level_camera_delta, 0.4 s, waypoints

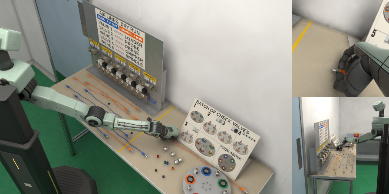R 142 1467 1128, -7 98 16, 90 0 43, 0, tips 22 40 128, 29 66 129, 8 52 85, -13 48 75. Base. Camera 1464, 0 70 71, 100 0 0

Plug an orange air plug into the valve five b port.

R496479504500500500501t501512495i498489494m500500493r500501496 B500500500
